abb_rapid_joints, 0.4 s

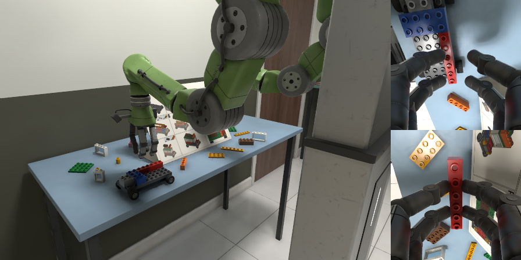R joints -6 -25 52 76 46 -129 52, 420 -161 100, 0 0 -100, 100 0 0, 9, tips 18 -13 145, 18 13 146, -18 13 145, -18 -13 145. L joints -1 -17 31 94 127 139 -63, 409 194 101, 0 0 -100, 98 -18 0, 25, tips 19 21 147, 18 -20 147, -18 -20 146, -18 20 146. Torso joints 770. Base. Camera -237 587 413, 69 -66 -31, -69 -72 0
T_ROB_R: MoveAbsJ [-5.9,-25.5,51.9,76.3,46.4,-128.7,51.9], vmax, fine, tool0;
T_ROB_R: g_MoveTo 9.2;
T_ROB_R: Set_thumb [18.5,-12.5,145.5];
T_ROB_R: Set_index [18.4,12.7,145.6];
T_ROB_R: Set_middle [-18.4,12.8,145.3];
T_ROB_R: Set_ring [-18.4,-12.6,145.4];
T_ROB_L: MoveAbsJ [-0.6,-16.8,30.8,94.3,127.0,138.8,-62.8], vmax, fine, tool0;
T_ROB_L: g_MoveTo 24.7;
T_ROB_L: Set_thumb [18.5,20.5,146.6];
T_ROB_L: Set_index [18.4,-20.2,146.8];
T_ROB_L: Set_middle [-18.4,-19.9,146.2];
T_ROB_L: Set_ring [-18.4,20.1,146.5];
Set_torso [769.6];
Set_base [0.0,0.0,0.0];

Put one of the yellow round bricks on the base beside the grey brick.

T_ROB_R: MoveAbsJ [-5.9,-25.6,51.9,76.4,46.4,-128.7,51.9], vmax, fine, tool0;
T_ROB_R: g_MoveTo 0.0;
T_ROB_R: Set_thumb [18.5,7.6,135.8];
T_ROB_R: Set_index [18.4,-15.5,130.5];
T_ROB_R: Set_middle [-18.4,-14.2,131.3];
T_ROB_R: Set_ring [-18.4,13.5,132.4];
T_ROB_L: MoveAbsJ [2.1,-13.1,33.2,87.5,127.6,137.9,-81.4], vmax, fine, tool0;
T_ROB_L: g_MoveTo 25.3;
T_ROB_L: Set_thumb [18.5,19.7,146.9];
T_ROB_L: Set_index [18.4,-21.2,146.8];
T_ROB_L: Set_middle [-18.4,-20.3,146.3];
T_ROB_L: Set_ring [-18.4,21.1,146.5];
Set_base [0.2,0.0,0.0];
